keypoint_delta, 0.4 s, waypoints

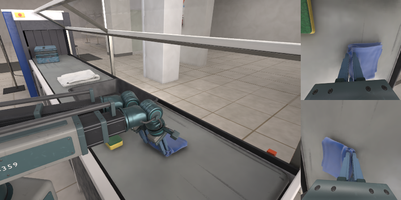R 56 499 562, 24 94 26, -65 35 -67, 7. L -22 499 638, 25 94 25, 65 -35 67, 10. Camera 529, 0 42 91, 100 1 0

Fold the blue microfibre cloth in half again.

R499502498489508488494502494 L498502499490507489495501494
